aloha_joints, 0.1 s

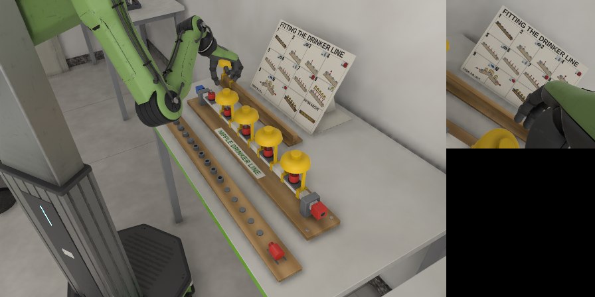R joints -9 26 124 -86 47, 413 -307 218, 1 1 -100, 82 -58 1, 44, tips 15 17 124, 24 76 125, 6 76 125, -10 40 66. Torso joints 896. Base. Camera -516 -815 786, 67 39 -63, 45 -89 -7
[-0.163, 0.455, 2.169, -1.498, 0.813, 0.46, 0.015, 0.017, 0.124, 0.024, 0.076, 0.125, 0.006, 0.076, 0.125, -0.010, 0.040, 0.066, 0.896, 0.000, 0.000, 0.000]

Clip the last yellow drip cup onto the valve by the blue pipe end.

[-0.160, 0.452, 2.167, -1.500, 0.809, 0.46, 0.015, 0.017, 0.124, 0.024, 0.076, 0.125, 0.006, 0.076, 0.125, -0.010, 0.041, 0.065, 0.896, 0.000, 0.000, 0.053]
